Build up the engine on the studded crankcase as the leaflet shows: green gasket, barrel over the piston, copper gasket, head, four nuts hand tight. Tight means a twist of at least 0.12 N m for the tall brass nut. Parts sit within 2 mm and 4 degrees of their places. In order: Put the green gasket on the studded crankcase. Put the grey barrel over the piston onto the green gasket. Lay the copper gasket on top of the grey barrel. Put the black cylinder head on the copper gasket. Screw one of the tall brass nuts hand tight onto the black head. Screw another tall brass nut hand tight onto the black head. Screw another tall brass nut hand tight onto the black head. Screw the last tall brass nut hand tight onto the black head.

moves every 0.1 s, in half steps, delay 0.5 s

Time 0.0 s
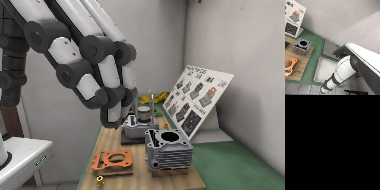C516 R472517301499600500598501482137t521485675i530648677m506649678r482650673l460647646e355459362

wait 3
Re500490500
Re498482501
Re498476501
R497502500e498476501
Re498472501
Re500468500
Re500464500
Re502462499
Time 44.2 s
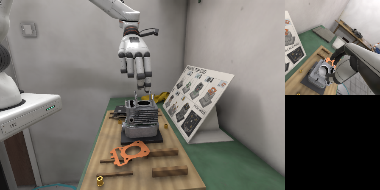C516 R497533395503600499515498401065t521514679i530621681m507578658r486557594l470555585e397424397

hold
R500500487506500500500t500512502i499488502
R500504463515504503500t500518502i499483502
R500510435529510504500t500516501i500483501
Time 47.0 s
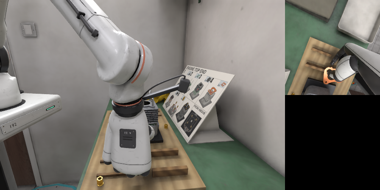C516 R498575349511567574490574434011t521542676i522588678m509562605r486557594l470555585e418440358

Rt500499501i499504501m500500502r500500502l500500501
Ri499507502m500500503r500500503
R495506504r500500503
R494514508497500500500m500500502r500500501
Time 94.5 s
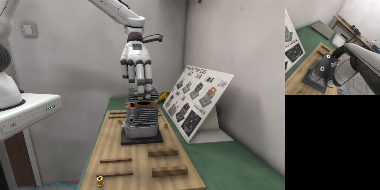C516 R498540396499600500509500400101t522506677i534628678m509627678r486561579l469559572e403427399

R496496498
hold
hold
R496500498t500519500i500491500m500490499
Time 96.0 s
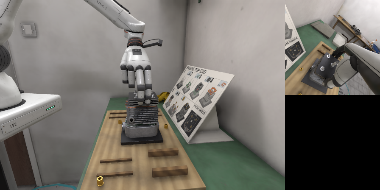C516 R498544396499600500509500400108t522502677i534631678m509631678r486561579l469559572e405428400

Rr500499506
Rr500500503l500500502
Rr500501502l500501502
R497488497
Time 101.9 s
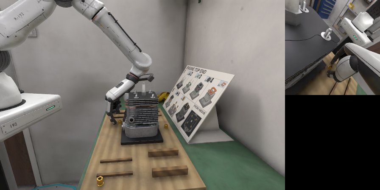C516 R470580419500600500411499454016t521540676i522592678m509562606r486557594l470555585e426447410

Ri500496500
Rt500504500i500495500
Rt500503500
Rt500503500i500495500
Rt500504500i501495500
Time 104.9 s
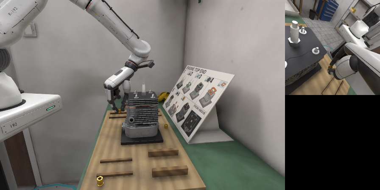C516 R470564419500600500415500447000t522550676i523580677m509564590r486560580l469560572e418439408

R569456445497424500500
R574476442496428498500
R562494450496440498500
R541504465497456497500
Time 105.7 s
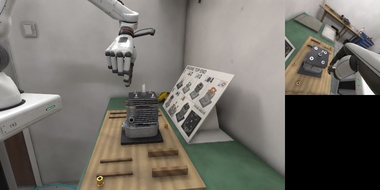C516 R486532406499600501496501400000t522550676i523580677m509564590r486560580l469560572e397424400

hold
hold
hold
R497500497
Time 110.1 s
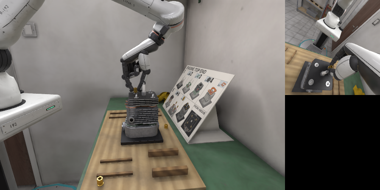C516 R490537404499600501402499518003t521549676i523582678m509564589r485561579l469560572e426443392

R499494498496390498500t499500500i499503500m500500503r500499502l500500504
R499494498496390498500m500498510r500497509l501497507
R499494498499390498500i499503500m500499507r500498506l502496509
R497494500499390498500t500499501m499499510r501496506l501498505
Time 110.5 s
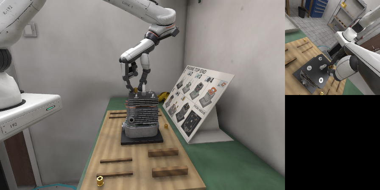C516 R491537403500600502409501458007t522546676i523584678m509564589r485561579l469560572e423440399

R496494501500398497500m499500507r501498505l500500502
R496496501500436497500m499500507l500500503
Rr500500503
Rm500500502r499501502
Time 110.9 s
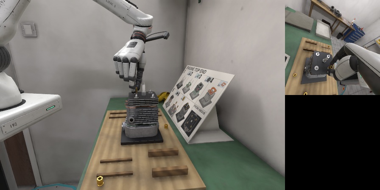C516 R491537403499600500481500402008t521546676i522587678m509562595r485558585l469558577e403427401

R497498500r499501502l501499501
Rl501499501
hold
Rt500506500i500496500
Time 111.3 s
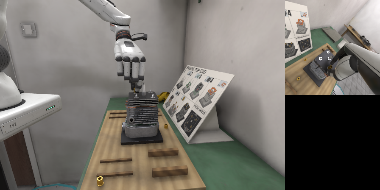C516 R490537403498600500539500408009t521545677i522588678m509562603r486556591l469557582e391421397

R499498498r500500501
R499498498500504500500i500496500
R499498498500512500500t500501500i500499500
R499498498500534500500t501506498i501495499m500500499r500501498l500500499
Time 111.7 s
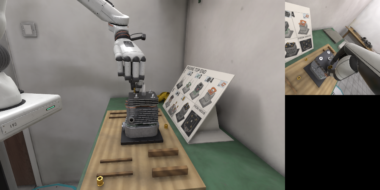C516 R491537403499600500540500408009t521545677i522588678m509562605r486557593l470555585e390421396

R499500496500566500500t502513495i502489496m500500495r500500496l501500496
R500500497500586500500t502516494i502486495r500500496l501501496
R500500497500594500500t502515495i502489496m500500495r500500496l501501496
R500500497500594500500t503520493i503485494m500500496r500500496l501501496
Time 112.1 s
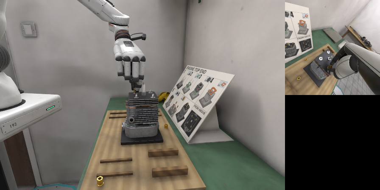C516 R491536403499600500538500407002t521550677i522584678m509562605r486557594l470555585e390421397

R499500496501596502500t503522492i503481493m500500496r500501496
R499500496501594502500t504523492m500500496r500501496l501501497
R499500496501596502500t504524492m500500496r500501496l500501497
R497498497503596503500t504523492m500500496r500501496l500501497
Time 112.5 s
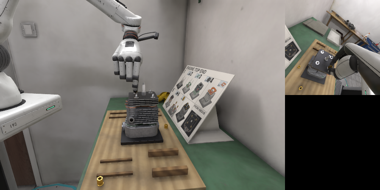C516 R490537403500600500487500401000t521552676i523581677m509562601r486557590l470556581e401426401

R497500497504596502500t504522492i503482493m500500496r500501496l500501497
R497500497503596500500t504520493i503484494m500500496l500501497
R496498495503596500500t504519494i503485495m500501496r499502498l500501498
R497498497503572500500t504518494i502486495
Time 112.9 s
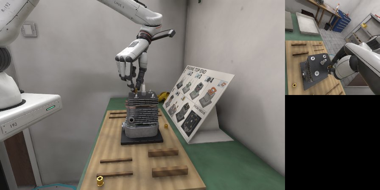C516 R491537404501600499425500434000t520552676i523581677m509562596r486557585l470557577e417436402

R496498495503536500500t504517494m500501498r499502499l500501499
Rt504517495i502487495r500502499
Rt504516495
Ri502488496
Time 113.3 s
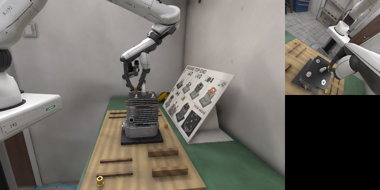C516 R491537404500600499400500500000t520552676i523581677m509562591r486558581l469559573e426443396

R497498497502492499500t502508497i501494498
R496500495502480499500t499500500i499500500r500499500
R496500495500456500500t500499500i500501500
R497498497499428498500t500499500i500502500
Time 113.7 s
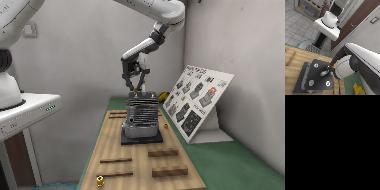C516 R491537404499600500403499524000t521551676i523581677m509564589r486561580l469560572e426442391

R497500500499412498500t501499500i500502500
R497498500497406500500t500498500i500502500
R499498498497406500500i499502500
R499498498497404500500t499499499i499500500
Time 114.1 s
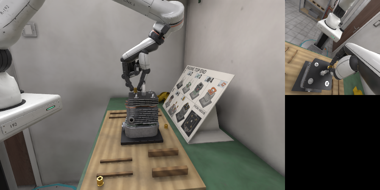C516 R490537403500600501400500507002t520550676i523582677m509564589r486560580l469560572e426443393

R497496497497406500500t499498500i499500500m500500503r500499502l500499502
R499496498497406500500t500498500i500501500m500499507r500498506l501498505
R497496500497406497500i500502501m500499511l502496506
R497496500497406497500m500500507r500498509l501498507
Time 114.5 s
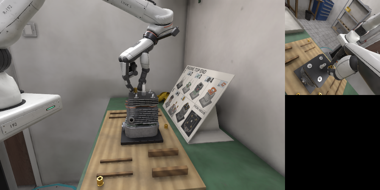C516 R491537403500600501414501450006t521548676i523585677m509564589r486560580l469560572e422440399

R497496500499404498500i500501500m500500503
R498496501500406497500m499500503r500499506l500500504
R497496500500426497500i499501500
R496496501500466497500m500500503r500500503l500500502
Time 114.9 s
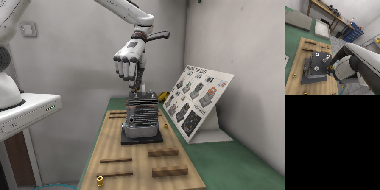C516 R491537403499600500475500403008t521546676i522587678m509562595r486558585l469557576e407429402

Rm500500503l500500502
Rm500500503
Rm500500503
Rt501504500i501494500m500500502
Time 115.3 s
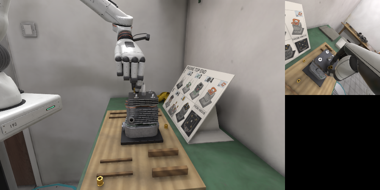C516 R491537403499600500540500408008t521546676i522588678m509562601r486557592l469556582e391421397

R497498497m500500502
R497498497500504500500i501494500
R499498498500512500500t500499500i500498499
R499498498500534500500t500506498i501492497m500500498r500500498l501500499
R499498498500566500500t501514496i502485495m500499495r500500496l501500496
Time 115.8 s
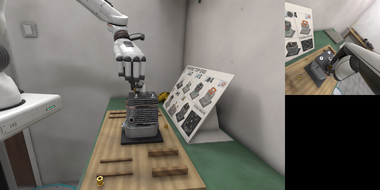C516 R491537403500600500543500410009t521546676i522589678m509562604r486557594l469556584e389421396

R499500498500588500500t502522493i504478492r500500496l501501496
R499500498500598500500t503525491i504475490m500500495r500500496l501501496
R499500498501596502500t503523492i504477491m500500495r500500496l501501497
R500500497503596503500t503520493i504480492r500500496l500501497
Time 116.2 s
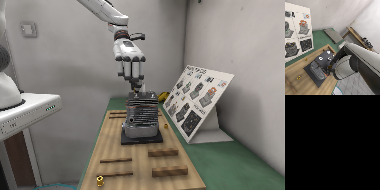C516 R491536403500600500536500407003t522549676i523583678m509562606r486557594l469556584e392422397

R500500497503598503500t503518494i503482493m500500496r500501496l500501497
R499502498501598502500t503516495i503484494m500500496r499501496l500501497
R497502497501596502500t503514496i502485495m500500496r499501496l500501497
R497500497503596500500i502486495m500500496r499501496l500501497
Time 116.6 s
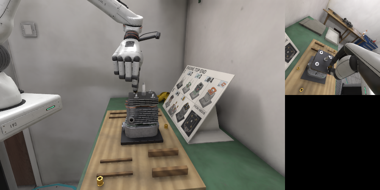C516 R490536403501600499472500404000t521551676i523580677m509562600r486557589l470557579e409431402

R499500496503598500500t503513496i502487495m500501496l500501497
R499500496503596500500t503512496i502488496r500502498
R497500497503574500500t503511497m500501497
R497500497504536499500m500501498r500502499
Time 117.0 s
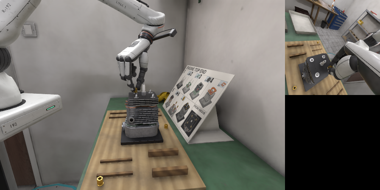C516 R490537404500600499420500440000t521551676i523580677m509562595r486557585l470558576e420438401

Rt502512496r499502499
hold
hold
R497500497500486500500t501506498i500494498
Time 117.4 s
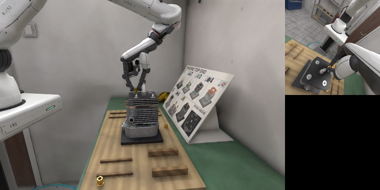C516 R490537404499600499401500515000t521551676i523580678m509563590r486559580l469559572e426443392

R497500497500468500500t500500501i500499500r500499500
R497500497500442500500t500499500i500501500
R499500496499420498500t500498500i501502500
R499500498499408498500t500498500i500502500
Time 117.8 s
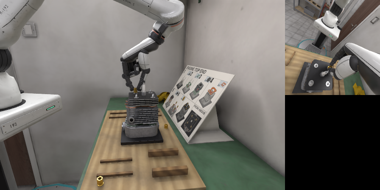C516 R490537404500600500403500524000t521550676i523580678m509564589r485561580l469559572e426442391

R499498498497404500500t500497500i500502500
R499496498497404500500
R499496498497404500500i499502500m500500501r500500501l500500501
R497496500496406498500i499503500m500500503r500499502l500499502
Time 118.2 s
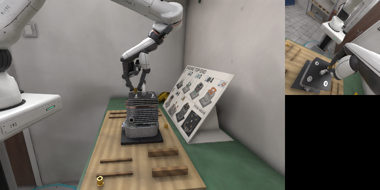C516 R490537404500600501400500500003t521549676i523582678m509564589r485560580l469559572e426442394

R497496500496404498500m500498510r500498509l501497508
R497496500499406498500i499502500m500499507r500499507l501498505
R499496498499406498500m499499510r500499505l501498507
R499496498499406498500m499500508r500500503l501499506
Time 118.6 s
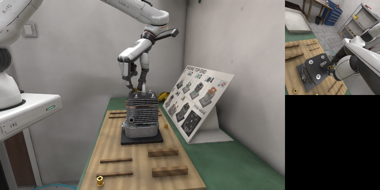C516 R491537403500600501423501436007t521546676i523584678m509564589r485560580l469559572e419438401

R496496501500412497500t500499501r500500503
R496494501500446497500r500500503
Rm500500502r500500503
Rr500500503
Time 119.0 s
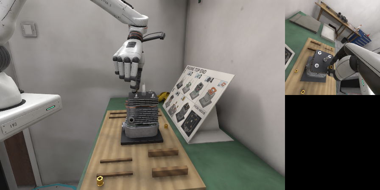C516 R491537403499600500493500400008t521546676i522588678m510562597r486558587l469557578e400426400

R500498500500500497500r500500502
hold
hold
Rt500504500i500497500
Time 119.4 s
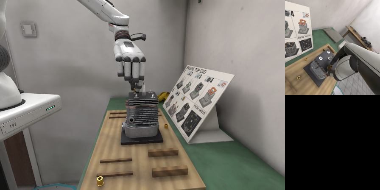C516 R490537403499600500543500410009t521545677i522588678m509562604r486558591l470556584e390421396

R497498497500502500500t500506500i500495500
R497498497500508500500
R499500498500520500500t501508498i501493498m500500499r500500499l500500499
R499500498500550500500t502517495i503485495m500500495r500500496l500500496
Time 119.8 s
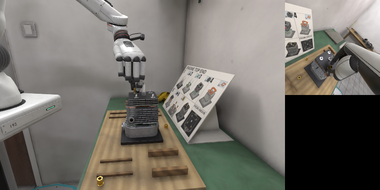C516 R491537403500600500543500410009t521545677i522588678m509562606r486557593l470556584e389421396

R499500498500580500500t500501499i500499500m499500500r500500501l500500501
R500500497500592503500t500501499i499501500m500500501
R500500497500598503500t501506498i500497499m500500501r500500501l501500501
R497502497501598502500t502511497i501492497m501500495r500500496l501501496
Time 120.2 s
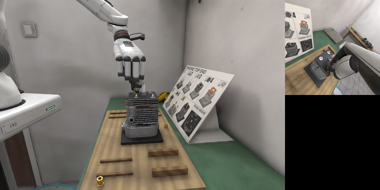C516 R491537403500600500541500409003t521549677i522584678m509562606r486557593l470556584e390421396

R497502497501596502500t503515496i502488496l501501496
R497500497501596502500t503516495i503486495m500500495r500500496l501501496
R497500497501598502500i502486495m500500496r500500496l501501497
R497500497503596500500m500500496r500501496l501501497
